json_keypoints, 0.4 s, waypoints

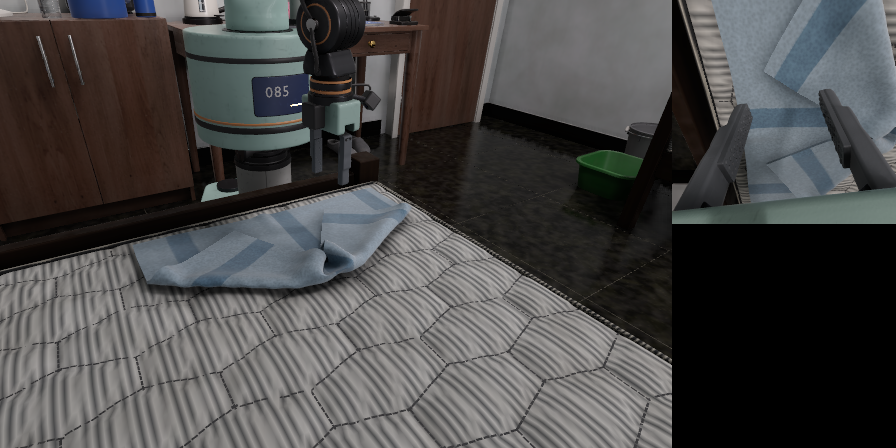R 528 -86 641, 0 0 -100, 98 19 0, 56. Camera 1078 -413 914, -74 46 -50, 52 86 2
{"arm": {"points": [527.8, -86.3, 761.2, 490.3, -93.0, 641.2, 564.9, -78.8, 641.1]}}

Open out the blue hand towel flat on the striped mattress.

{"arm": {"points": [536.2, -75.5, 720.7, 503.6, -85.5, 600.8, 568.2, -64.7, 600.7]}}
